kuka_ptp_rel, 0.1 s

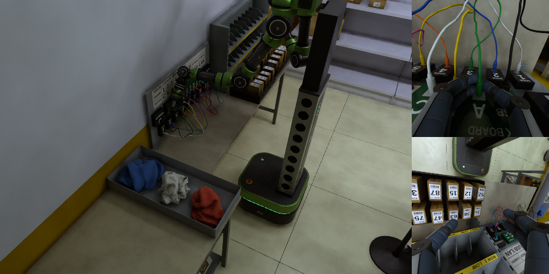R joints 39 -17 142 -1 -108 -138, 300 -322 364, 10 46 -88, -24 87 43, 80, tips 0 -49 146, 12 48 147, -12 48 147. L joints 11 19 71 -39 -78 -95, 602 389 196, 12 0 -99, 0 100 0, 4, tips 0 10 145, 12 -10 146, -12 -12 146. Torso joints 811. Base. Camera -375 1806 1490, 35 -65 -67, -88 -48 1

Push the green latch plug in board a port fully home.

R: PTP_REL {A1 -0.07, A2 0.05, A3 -0.05, A4 -0.03, A5 -0.01, A6 0.05}
L: PTP_REL {A1 -0.08, A2 0.32, A3 -0.52, A4 -0.04, A5 0.09, A6 0.17}
L: GRIP(0.0)
